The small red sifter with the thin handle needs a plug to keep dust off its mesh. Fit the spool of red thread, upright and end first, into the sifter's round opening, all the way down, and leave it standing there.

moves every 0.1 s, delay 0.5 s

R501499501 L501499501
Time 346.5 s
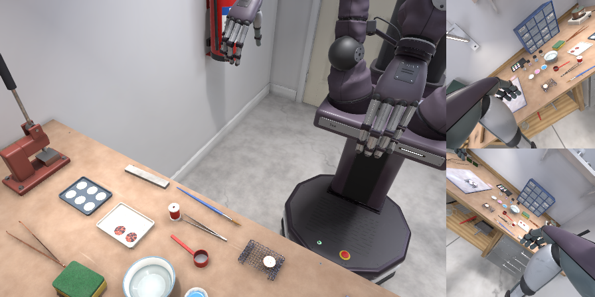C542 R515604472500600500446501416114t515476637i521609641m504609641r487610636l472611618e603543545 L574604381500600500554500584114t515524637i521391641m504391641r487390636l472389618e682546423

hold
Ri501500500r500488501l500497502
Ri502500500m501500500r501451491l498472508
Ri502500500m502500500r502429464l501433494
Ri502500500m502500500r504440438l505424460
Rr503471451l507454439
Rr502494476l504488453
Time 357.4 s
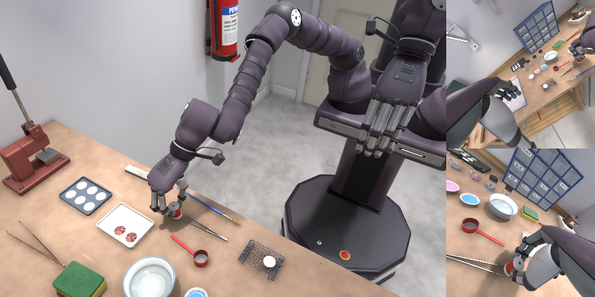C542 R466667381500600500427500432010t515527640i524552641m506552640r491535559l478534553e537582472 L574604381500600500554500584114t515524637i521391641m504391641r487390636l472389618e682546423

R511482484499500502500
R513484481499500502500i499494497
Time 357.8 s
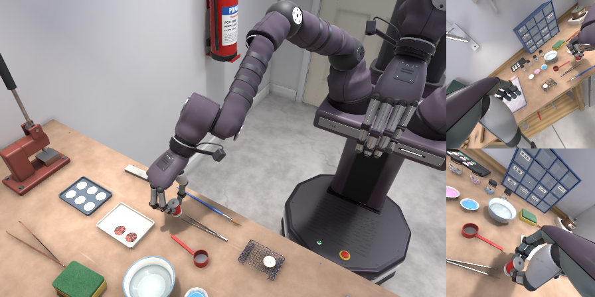C542 R466662380500600500427500432010t515527640i524552641m506552640r490536558l477536552e538581472 L574604381500600500554500584114t515524637i521391641m504391641r487390636l472389618e682546423

R516493476
R516497476499500503500
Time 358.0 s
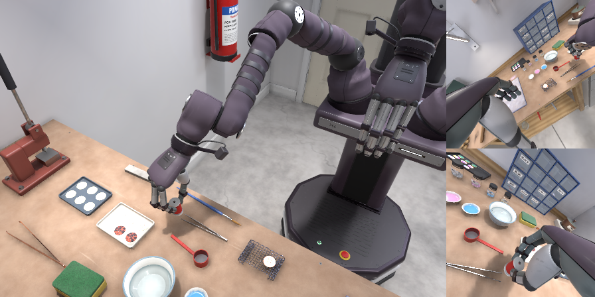C542 R468658377500600500427499432010t515527640i524552641m506552640r490536558l477536552e540580470 L574604381500600500554500584114t515524637i521391641m504391641r487390636l472389618e682546423

R515499476499500503500
R516501476498500503500
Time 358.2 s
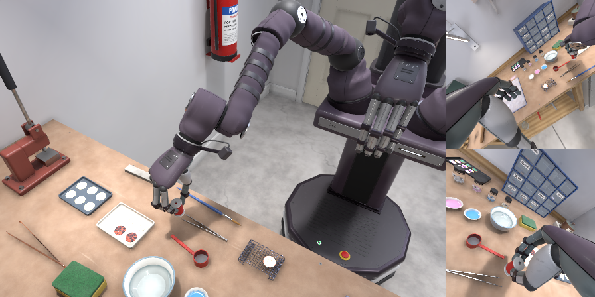C542 R469656374499600499427498432010t515527640i524552641m506552640r490536558l477536552e541580469 L574604381500600500554500584114t515524637i521391641m504391641r487390636l472389618e682546423

R516503476
R515505478499500502500
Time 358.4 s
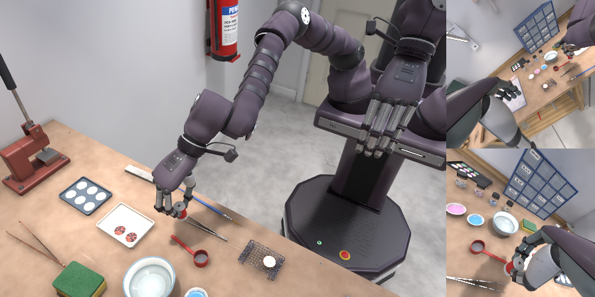C542 R472655370497600499427497432010t515527640i524552641m506552640r490536558l477536552e542580467 L574604381500600500554500584114t515524637i521391641m504391641r487390636l472389618e682546423

R514507479499500502500
R512508482
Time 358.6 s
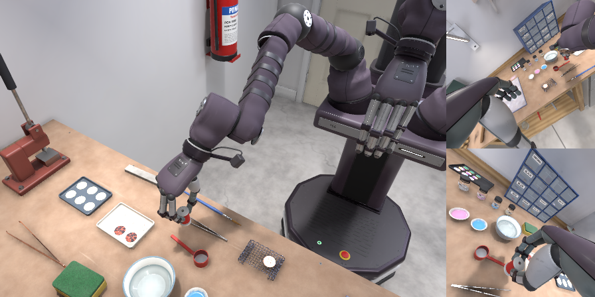C542 R474654366496600498427496432010t515527640i524552641m506552640r490536558l477536552e543581465 L574604381500600500554500584114t515524637i521391641m504391641r487390636l472389618e682546423

R511508485
R509510489
